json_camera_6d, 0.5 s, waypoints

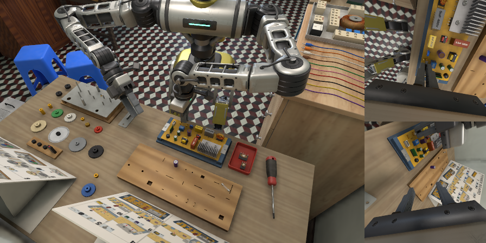R -157 -33 745, 50 85 13, 49 -16 -86, 55. L 8 -12 814, 3 64 77, -45 70 -56, 5. Base. Camera 673, -2 -64 -77
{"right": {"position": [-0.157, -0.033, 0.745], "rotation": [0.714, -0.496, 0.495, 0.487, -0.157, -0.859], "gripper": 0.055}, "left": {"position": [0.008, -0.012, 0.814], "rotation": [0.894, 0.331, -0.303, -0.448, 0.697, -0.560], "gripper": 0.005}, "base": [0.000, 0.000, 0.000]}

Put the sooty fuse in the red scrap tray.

{"right": {"position": [-0.157, -0.033, 0.745], "rotation": [0.714, -0.495, 0.495, 0.487, -0.157, -0.859], "gripper": 0.055}, "left": {"position": [0.156, 0.083, 0.720], "rotation": [0.704, 0.538, -0.465, -0.710, 0.554, -0.434], "gripper": 0.000}, "base": [0.000, 0.000, 0.000]}
